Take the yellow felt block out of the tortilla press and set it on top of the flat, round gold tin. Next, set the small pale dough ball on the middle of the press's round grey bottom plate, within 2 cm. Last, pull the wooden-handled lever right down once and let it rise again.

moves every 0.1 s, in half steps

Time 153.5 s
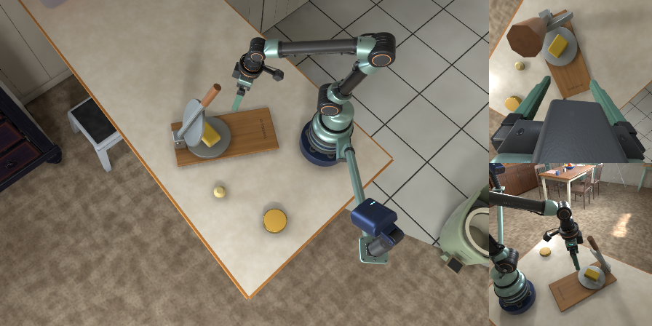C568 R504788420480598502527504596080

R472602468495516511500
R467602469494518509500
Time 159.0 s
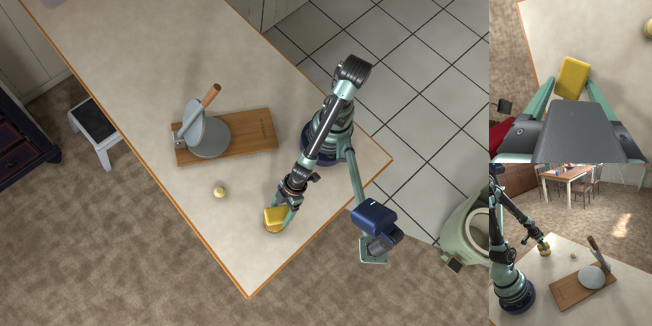C568 R539828338484595473457518588063

R495526496
R495532496
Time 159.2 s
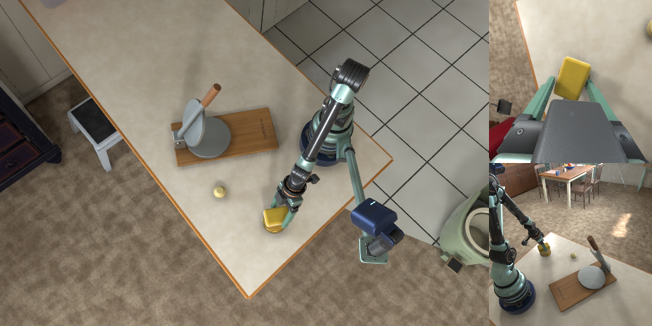C568 R539831338484595473457518588063

R496530498
R499520498
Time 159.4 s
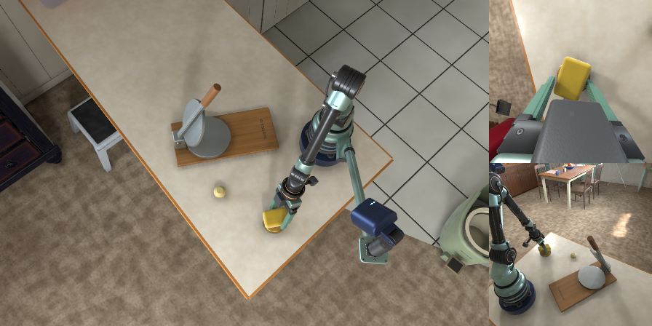C568 R538834338484595473457518588063

R499510498500500500517
hold
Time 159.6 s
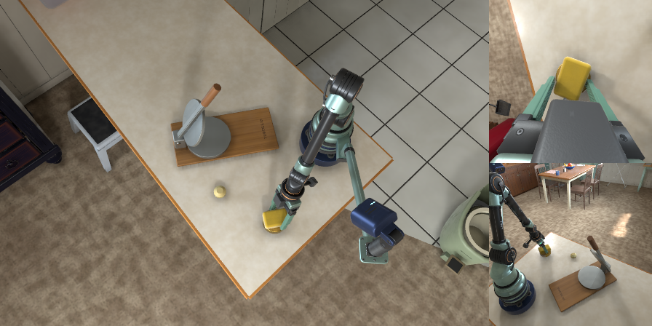C568 R538836337484595473457518588063

hold
hold
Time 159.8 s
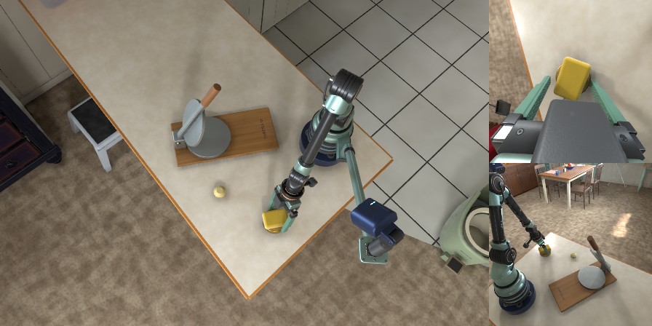C568 R538836337484595473457518588080

hold
hold
R500474500
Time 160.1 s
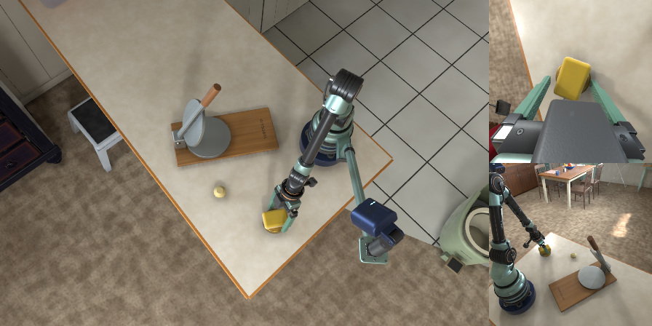C568 R538835337484595473457518588080

R495450503
R465456519502502503500
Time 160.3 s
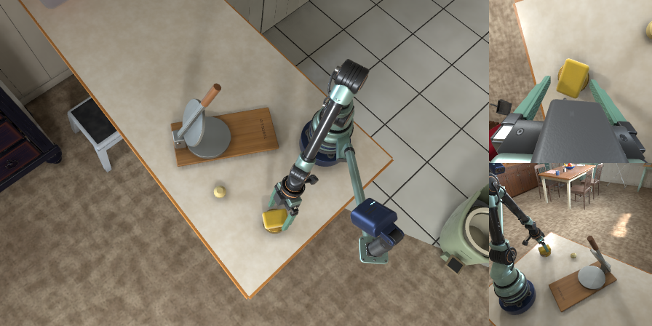C568 R538830338484595473457518588080

R432478538504502507495
R409496551506502508500
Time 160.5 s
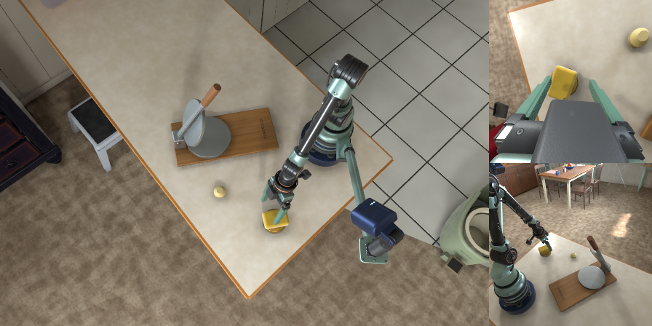C568 R529827342481595475457515589075

R400508555507502510496
R396518557507500510500
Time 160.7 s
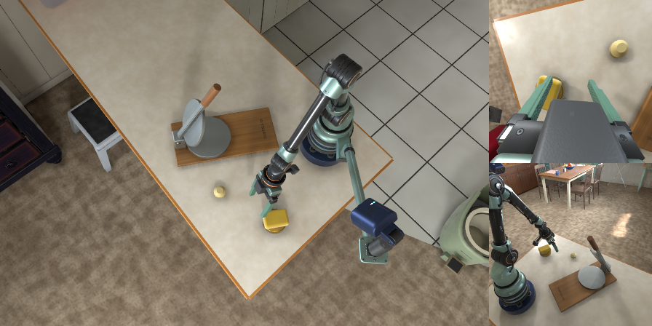C568 R519829348477595477457511590072

R394522557508498512500
R395522558508498512500
